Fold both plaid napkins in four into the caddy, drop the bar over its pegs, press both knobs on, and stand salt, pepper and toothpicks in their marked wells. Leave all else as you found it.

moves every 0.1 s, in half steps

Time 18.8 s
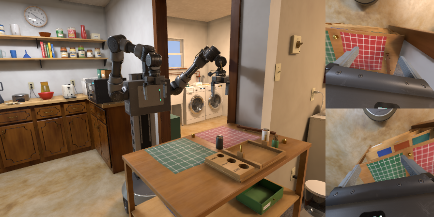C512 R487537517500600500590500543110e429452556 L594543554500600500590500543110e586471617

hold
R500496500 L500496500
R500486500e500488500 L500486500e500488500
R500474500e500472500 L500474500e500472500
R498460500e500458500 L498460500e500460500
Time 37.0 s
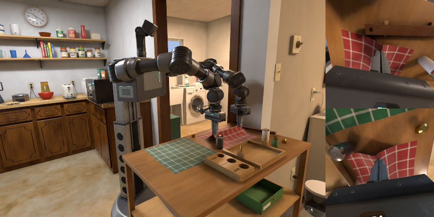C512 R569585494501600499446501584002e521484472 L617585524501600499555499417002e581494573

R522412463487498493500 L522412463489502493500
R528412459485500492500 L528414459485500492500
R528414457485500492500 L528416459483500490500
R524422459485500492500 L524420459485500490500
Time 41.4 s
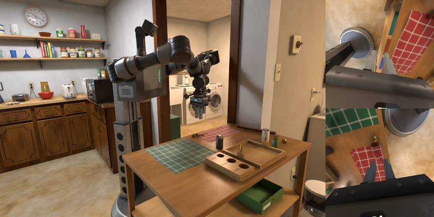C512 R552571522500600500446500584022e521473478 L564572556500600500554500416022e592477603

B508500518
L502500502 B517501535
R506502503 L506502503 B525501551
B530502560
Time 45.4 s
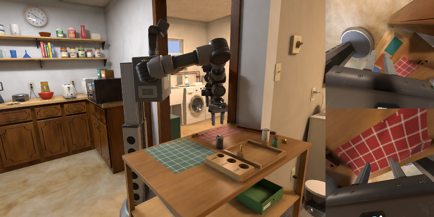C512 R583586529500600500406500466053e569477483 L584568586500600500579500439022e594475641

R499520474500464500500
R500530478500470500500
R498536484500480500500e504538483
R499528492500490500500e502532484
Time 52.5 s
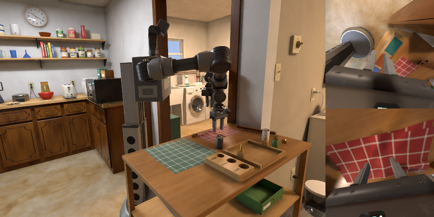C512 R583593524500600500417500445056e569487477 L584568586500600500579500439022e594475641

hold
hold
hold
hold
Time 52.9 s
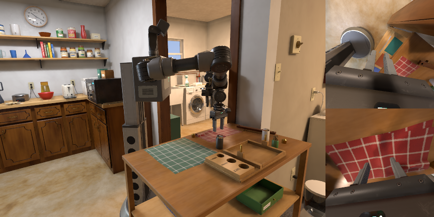C512 R583593524500600500416500445056e569487477 L584568586500600500579500439022e594475641

R494516499500504500500
R491530495500508500500
R493532495
R498522498
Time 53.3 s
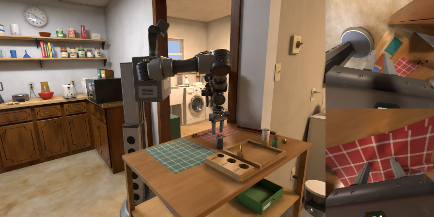C512 R582597523500600500415500448056e569490476 L584568586500600500579500439022e594475641

hold
R500504500500500500497
R500506500500500500496
hold
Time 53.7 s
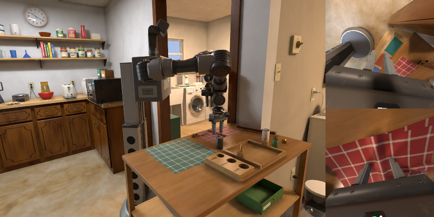C512 R582598523500600500415500448052e569491476 L584568586500600500579500439022e594475641

R500504500500500500497
hold
R500506500500500500497
hold
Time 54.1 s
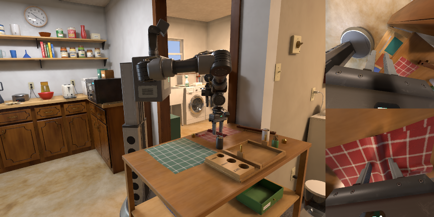C512 R582598523500600500414500448047e569491477 L584568586500600500579500439022e594475641

R500504500500500500497
hold
R500506500500500500497
Re500500504
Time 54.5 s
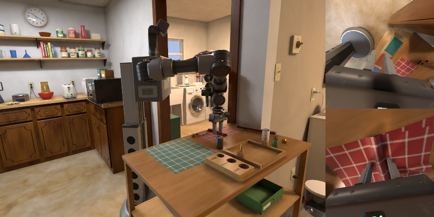C512 R582598523500600500414500448041e569491477 L584568586500600500579500439022e594475641

R498504500500500500497
hold
R500506500500500500497
hold
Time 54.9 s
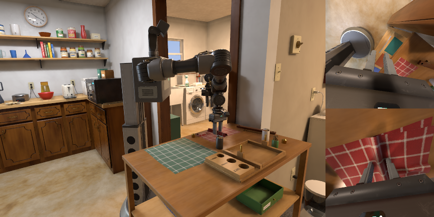C512 R582598524500600499414500448035e569491477 L584568586500600500579500439022e594475641

R500504498500500500497
hold
R500506500500500502497
hold
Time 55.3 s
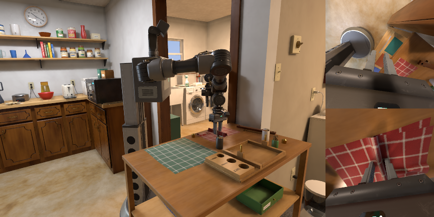C512 R582598524500600500414500448029e569491477 L584568586500600500579500439022e594475641

R500504500500500500497
hold
R498506498500500500497
hold
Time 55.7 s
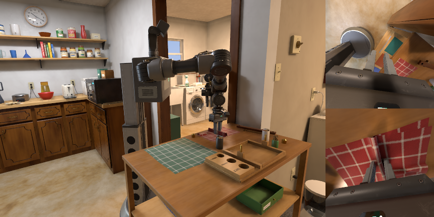C512 R582598524500600500414500448024e569491477 L584568586500600500579500439022e594475641

R498504498500500500497
hold
R500506500500500500497
hold
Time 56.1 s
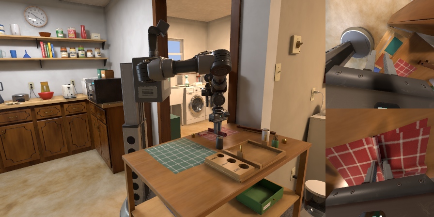C512 R582598523500600500414500448018e569491477 L584568586500600500579500439022e594475641

R500504500500500502497
hold
R500506500500500500497
hold
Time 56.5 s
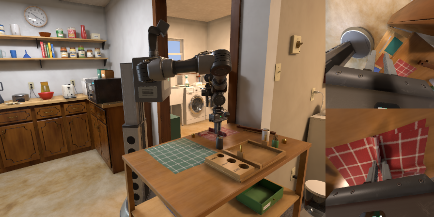C512 R582598524500600500414500448012e569491477 L584568586500600500579500439022e594475641

R498504498500500500497
hold
R500506498500500500497
hold
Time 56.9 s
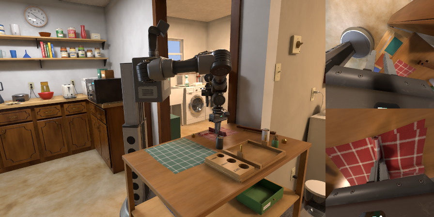C512 R582598524500600500414500448003e569491477 L584568586500600500579500439022e594475641

R498504498500500500497
hold
hold
R500506498500500502507
hold
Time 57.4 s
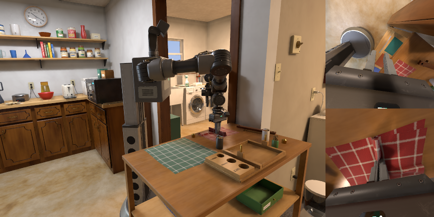C512 R582598524500600500414500448003e569491477 L584568586500600500579500439022e594475641

hold
hold
hold
hold
R498474498
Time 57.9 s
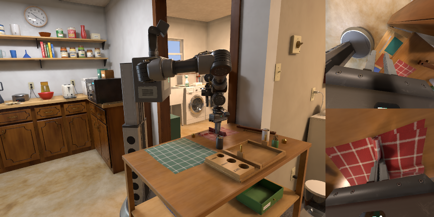C512 R582597523500600500414500448003e569491477 L584568586500600500579500439022e594475641

R500440500
R500414500
R498406500
R498404500e481424492
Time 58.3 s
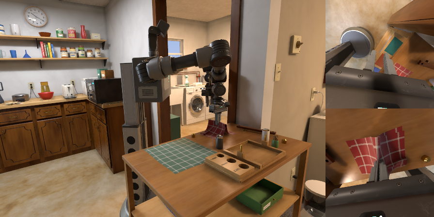C512 R582581523500600500414500448003e567480474 L584568586500600500579500439022e594475641

R500406500e479426494
R500410500e477430494
R500424500e477442494
R500452500
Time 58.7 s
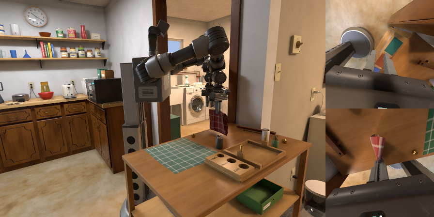C512 R582564523500600500414500448003e562466473 L584568586500600500579500439022e594475641

R500482500
hold
hold
hold
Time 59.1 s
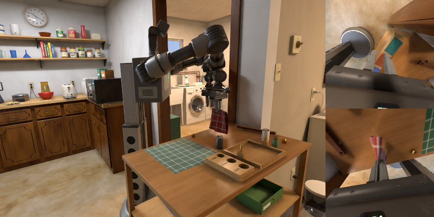C512 R582563523500600500414499448003e561464473 L584568586500600500579500439022e594475641

hold
hold
hold
hold
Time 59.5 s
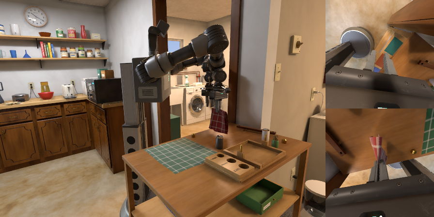C512 R582563523500600500414500448003e561464473 L584568586500600500579500439022e594475641

hold
hold
hold
hold
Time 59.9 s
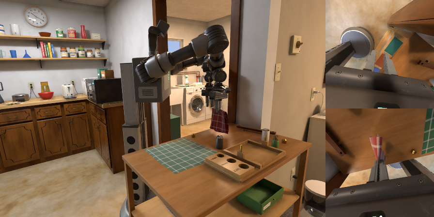C512 R582563523500600500414500448003e561464473 L584568586500600500579500439022e594475641

hold
hold
hold
hold
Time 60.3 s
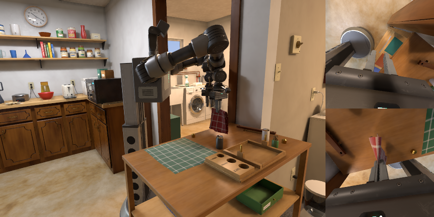C512 R582563523500600500414500448003e561464473 L584568586500600500579500439022e594475641

hold
hold
hold
hold
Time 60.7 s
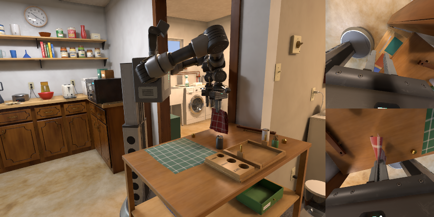C512 R582563523500600500414500448003e561464473 L584568586500600500579500439022e594475641

hold
hold
hold
hold
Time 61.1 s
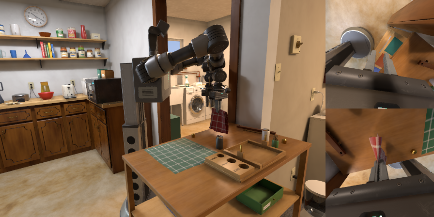C512 R582563523500600500414500448003e561464473 L584568586500600500579500439022e594475641

hold
hold
hold
hold
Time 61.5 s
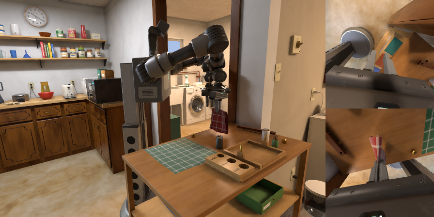C512 R582563523500600500414500448003e561464473 L584568586500600500579500439022e594475641

hold
hold
R499480488500508500500
R499462472500520500500
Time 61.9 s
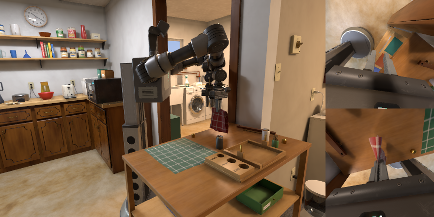C512 R582561522500600500413500451003e561464473 L584568586500600500579500439022e594475641

R498458458500530500500
R497466450500536500500
R496470446500538500500
R498470444500540500500
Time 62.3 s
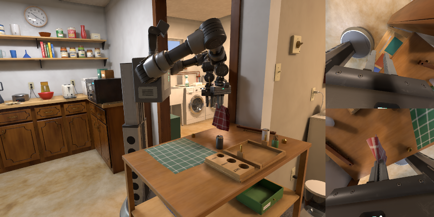C512 R581554512500600500403500474003e555460464 L584568586500600500579500439022e594475641

R500470446500540500500
R498470446500540500500
R498470446500540500500e466482463
R498472446500538500500
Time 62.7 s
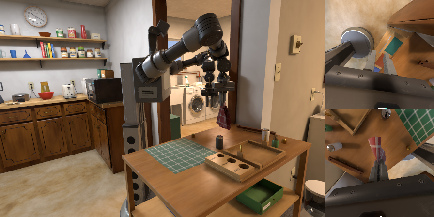C512 R581548501500600500400500502003e549457455 L584568586500600500579500439022e594475641

R498474444498540502500
R498476444498540502500
R500480444500540500500
R498484444500538500500
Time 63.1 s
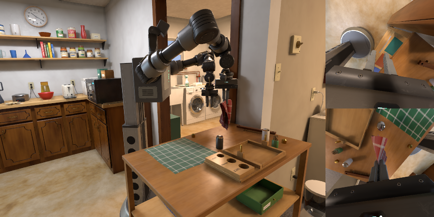C512 R581544491500600500403500526003e542456447 L584568586500600500579500439022e594475641

R498494444500538500500
R498502446498538500500
R499516454498540500500
R498526466500540500500e492516483
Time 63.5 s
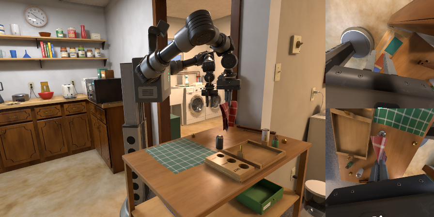C512 R581545480500600500416500554003e538458441 L584568586500600500579500439022e594475641

R498540480500540500500
R501550490500538500500
R501560494500538500500
R505562491500538500500
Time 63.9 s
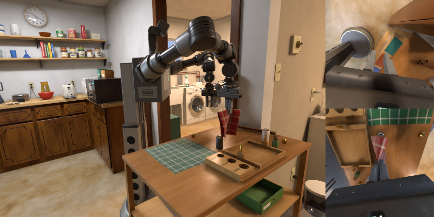C512 R581555477500600500433500575003e539464438 L584568586500600500579500439022e594475641

R512560481500532498500
R519558470500524498500
R527552455
R534548444500504500500
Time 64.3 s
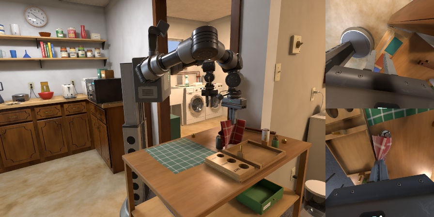C512 R586567470500600500445500583003e541473436 L584568586500600500579500439022e594475641

R536542442e508524499
R535538446
R538538444
R542538437
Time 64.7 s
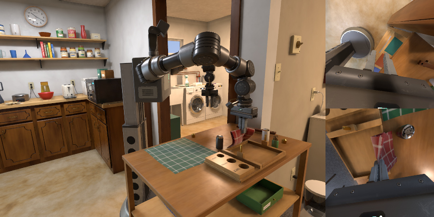C512 R593575459499600501445499583003e543478436 L584568586500600500579500439022e594475641

R542536437e512542501
R538532438
R536534440
R538536442498500498500
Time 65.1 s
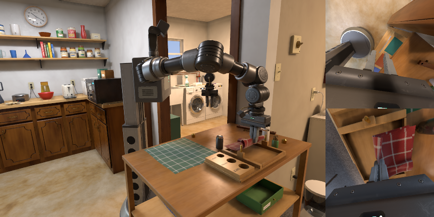C512 R601582446499600501445499583003e546485437 L584568586500600500579500439022e594475641

R535542448e522548516
R531542454
R521544466
R514540478500500500519
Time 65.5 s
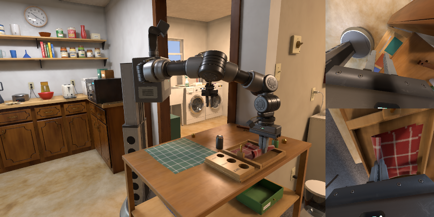C512 R607590438500600500445500583003e550494441 L584568586500600500579500439022e594475641

R505526489
R504510498
hold
hold
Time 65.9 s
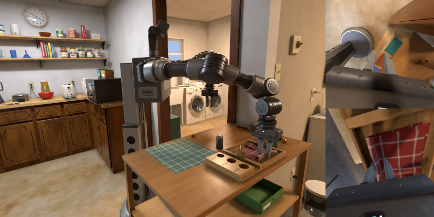C512 R607593438500600500445499583022e552497443 L584568586500600500579500439022e594475641

hold
R500498498498500498500
R505490489496500496500
R512482481491500493500
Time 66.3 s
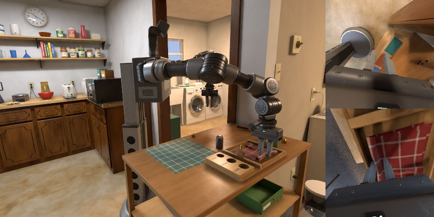C512 R608592436501600498445502583022e551496442 L584568586500600500579500439022e594475641

R519482472487500491500
R521486474487500491500
R524480499496500498500e516504514
R526474533507500505500
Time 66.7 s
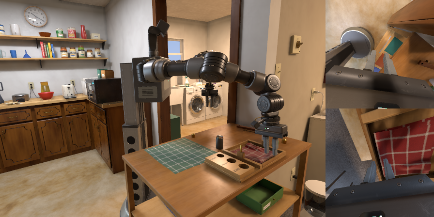C512 R613588434505600493445508583022e552495443 L584568586500600500579500439022e594475641

R534486557513500509500
R541506560511500507500
R533530543507500505500
R516540518
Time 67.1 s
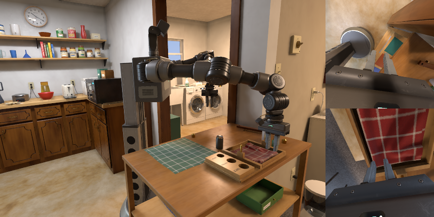C512 R619590444500600500445500583022e561500456 L584568587500600500579500439022e594475641

R502532502
R500514498
hold
hold
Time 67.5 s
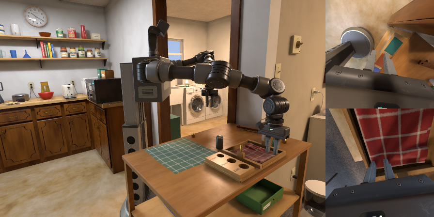C512 R619593444500600500445500583022e562504459 L584568586500600500579500439022e594475641

hold
hold
R500472498 L483500470
R498444498 L463500438
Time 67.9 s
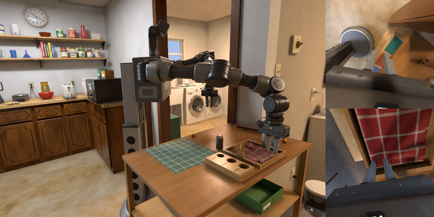C512 R619590444500600500445500583022e562502459 L583568583500600500579500439022e594475639

R500424500 L448498411
R496424498 L446498403
R500424500 L448500409
R500434500 L456500426e487498415
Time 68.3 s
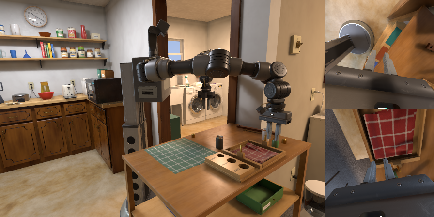C512 R619576443500600500445500583022e560492456 L573568566500600501579500439022e594476618

R500460502 L473500457e491496451
R498484502
L500500498
hold
